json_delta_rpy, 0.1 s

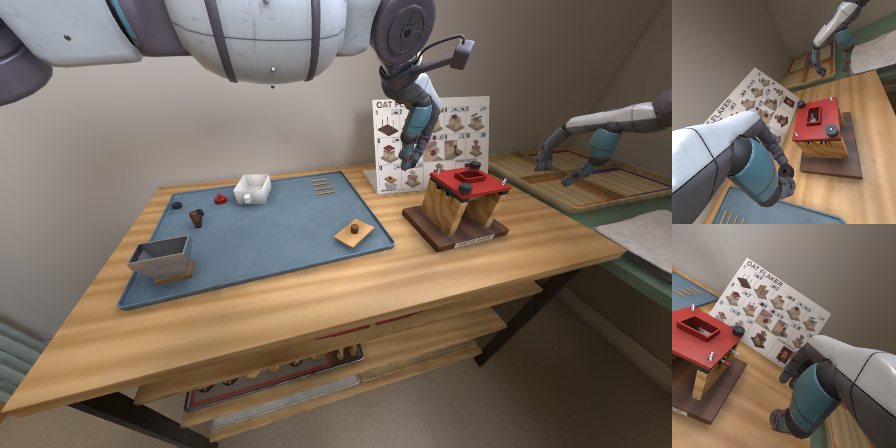R 704 -590 166, 11 5 -99, 99 11 11, 45, tips 22 25 153, 29 90 155, 6 91 154. L 717 -223 208, -1 1 -100, -70 71 1, 9, tips 22 -37 153, 23 -78 154, 9 -56 78. Camera 263 -9 402, 78 -8 -62, -11 -99 0

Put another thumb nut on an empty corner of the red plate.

{"left": {"position": {"x": -4.0, "y": -20.8, "z": -1.3}, "rotation": {"roll": -0.2, "pitch": -0.1, "yaw": -1.3}, "grip": 0.00}}
